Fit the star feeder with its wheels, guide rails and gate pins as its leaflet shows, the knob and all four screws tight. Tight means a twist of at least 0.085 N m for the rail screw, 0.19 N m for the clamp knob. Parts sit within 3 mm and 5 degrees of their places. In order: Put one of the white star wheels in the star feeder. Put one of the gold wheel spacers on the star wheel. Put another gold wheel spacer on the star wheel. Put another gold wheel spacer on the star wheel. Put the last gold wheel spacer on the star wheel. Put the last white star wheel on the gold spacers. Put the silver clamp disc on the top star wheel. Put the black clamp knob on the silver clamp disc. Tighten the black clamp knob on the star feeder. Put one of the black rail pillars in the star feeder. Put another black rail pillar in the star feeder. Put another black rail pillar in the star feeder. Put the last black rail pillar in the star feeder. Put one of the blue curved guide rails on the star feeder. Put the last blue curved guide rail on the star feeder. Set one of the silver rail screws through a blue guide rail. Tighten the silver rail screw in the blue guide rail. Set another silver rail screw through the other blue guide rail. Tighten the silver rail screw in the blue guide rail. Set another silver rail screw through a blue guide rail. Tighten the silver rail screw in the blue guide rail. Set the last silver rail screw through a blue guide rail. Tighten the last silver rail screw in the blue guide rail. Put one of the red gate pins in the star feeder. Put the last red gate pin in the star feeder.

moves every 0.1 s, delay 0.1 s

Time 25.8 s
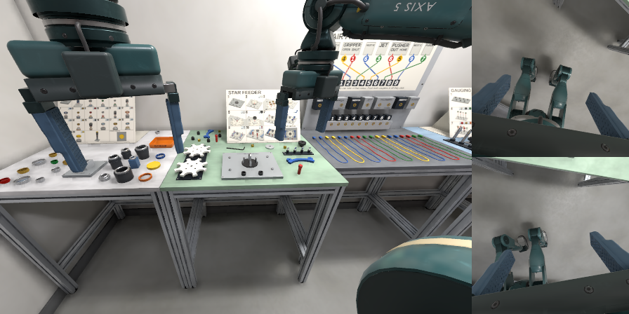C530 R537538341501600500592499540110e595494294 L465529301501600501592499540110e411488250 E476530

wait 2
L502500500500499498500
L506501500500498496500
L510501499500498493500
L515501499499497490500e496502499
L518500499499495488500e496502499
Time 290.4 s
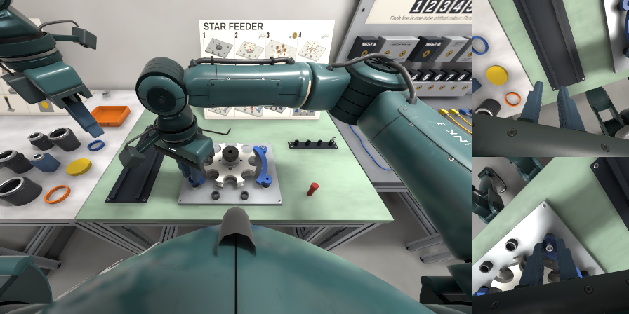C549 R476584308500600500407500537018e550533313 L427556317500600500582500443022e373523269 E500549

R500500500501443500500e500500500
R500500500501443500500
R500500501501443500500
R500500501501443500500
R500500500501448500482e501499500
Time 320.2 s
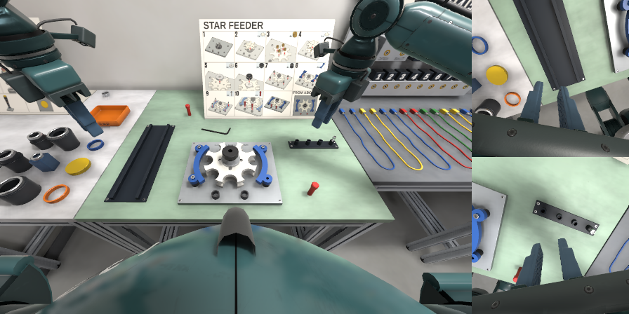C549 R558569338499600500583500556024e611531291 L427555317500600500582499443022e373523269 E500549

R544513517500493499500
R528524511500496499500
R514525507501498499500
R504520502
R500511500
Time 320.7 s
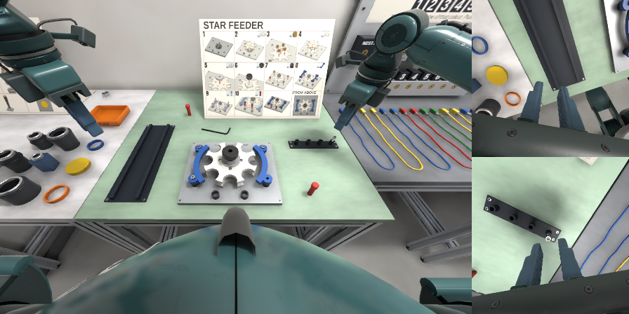C549 R576578344500600500577500563024e618536284 L427555317500600499582499443022e373523269 E500549

hold
hold
R499507498
R498515496499500500500
R499517497e502503498
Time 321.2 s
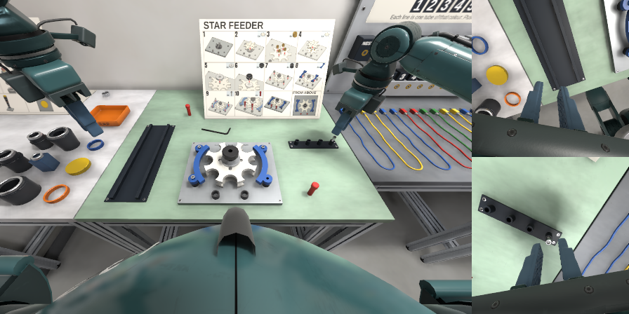C549 R576582344500600500578500563024e618537284 L427555317500600499582500443022e374523269 E500549

R499513499e502501498
R500507499
R500502500
hold
R500500500500500500476
hold
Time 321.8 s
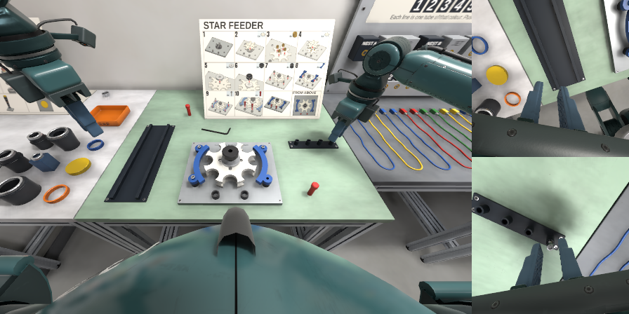C549 R575586343500600500577500563024e619538283 L427556317500600499582499443022e373523269 E500549

hold
hold
hold
hold
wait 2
R500490500
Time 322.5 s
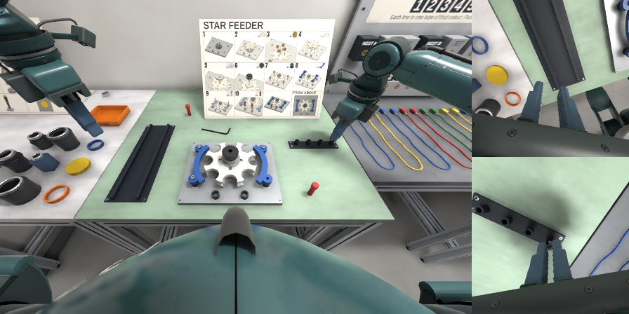C549 R575586343500600500577500563008e619538283 L427556317500600499582500443022e373523269 E500549

R499480499500499500500
R496475497500495500500
R491476494500489500500
R481483488500479499500
R472492482500469499500
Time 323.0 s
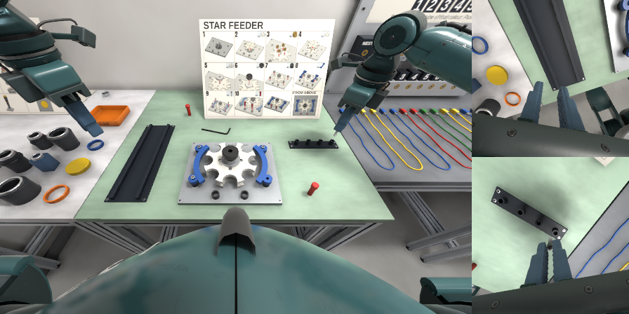C549 R572576341500600500569500573008e618535284 L427556317500600499582500443022e373523269 E500549

R469496479500464500500
R468497478500462500500e495497506
R468497479500462500500e493496508
R468496479500463500500e491497510
R468496479500463500500e490498511
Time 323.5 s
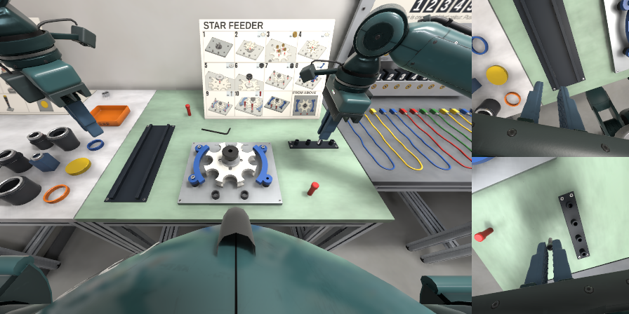C549 R555573330500600500506500600008e615534288 L427556317500600499582499443022e374523269 E500549

R468496479500463500500e487497513
R468496479501463499500
R468496478501462500500
R468497478500462500500
R469497479500463500500
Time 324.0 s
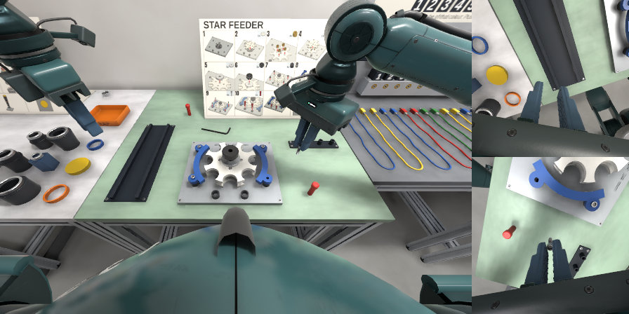C549 R537571318500600500438500578008e607532295 L427555317500600499582500443022e374523269 E500549

R469496479500463500500
R470497480500465500500e477490514
R475501484500470500500e480485510
R482506488500477500500e486493507
R490512493500487500500
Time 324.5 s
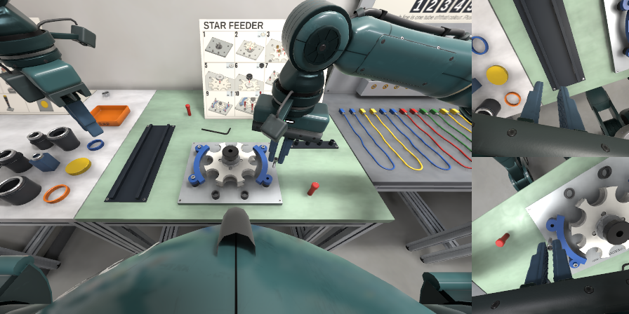C549 R522570309501600500403500525008e595529303 L427556317500600500582500443022e374523269 E500549

R496515497
R499510500
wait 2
R500500500
hold
R500502499
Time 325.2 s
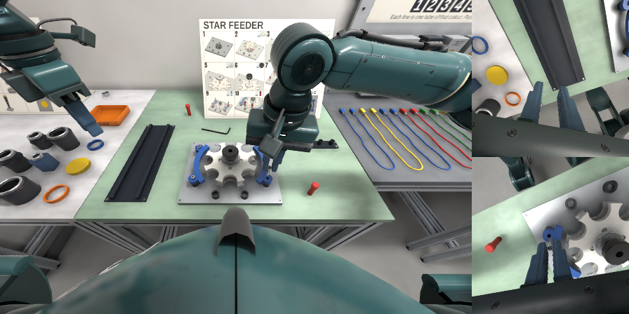C549 R520575307500600500402500518008e593531305 L427555317500600499582500443022e373523269 E500549

R501504499
R501504500
R501504500
R501504500
R500505500
